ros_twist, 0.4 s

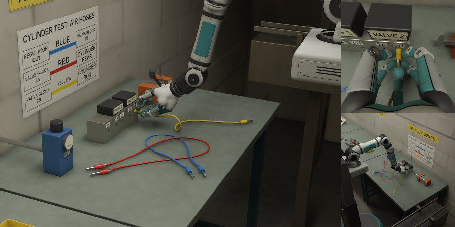R 721 -70 51, 75 3 -66, -51 -61 -61, 26, tips 0 -28 146, 27 -9 147, 9 11 146, 12 -17 93, -13 -5 147. Base. Camera -55 1714 826, 33 -87 -37, -93 -37 3

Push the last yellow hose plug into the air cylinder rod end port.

twist: {linear: {x: -0.061, y: -0.007, z: 0.052}, angular: {x: 0.00, y: 0.00, z: -0.11}}
gripper: {position: 0.026}
thumb: {thumb_x: 0.000, thumb_y: 0.000, thumb_z: 0.000}
index: {index_x: 0.000, index_y: 0.000, index_z: 0.000}
middle: {middle_x: -0.002, middle_y: 0.000, middle_z: 0.003}
ring: {ring_x: 0.000, ring_y: 0.000, ring_z: 0.000}
little: {little_x: 0.000, little_y: 0.000, little_z: 0.000}
cmd_vel: {linear: {x: 0.000, y: 0.000}, angular: {z: 0.000}}
